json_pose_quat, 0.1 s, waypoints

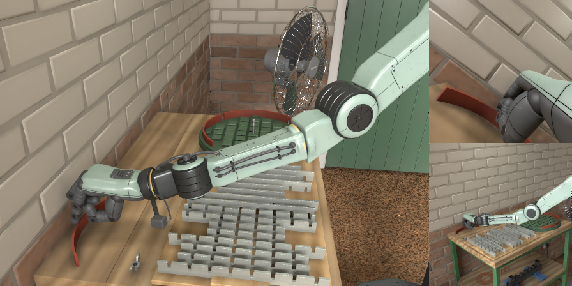R 951 34 16, 60 -18 -78, 75 -21 63, 0, tips 27 53 96, 23 58 149, 8 52 90, -14 49 80. Base. Camera 776 733 514, -14 -88 -44, -99 16 -1
{"arm": {"position": [0.951, 0.034, 0.016], "rotation": [0.267, 0.752, 0.570, 0.198], "gripper": 0.000, "thumb": [0.027, 0.053, 0.096], "index": [0.023, 0.058, 0.149], "middle": [0.008, 0.052, 0.090], "ring": [-0.014, 0.049, 0.080]}, "base": [0.000, 0.000, 0.000]}

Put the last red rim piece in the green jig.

{"arm": {"position": [0.947, 0.035, 0.015], "index": [0.023, 0.057, 0.149], "middle": [0.008, 0.052, 0.089]}, "base": [0.000, 0.000, 0.001]}
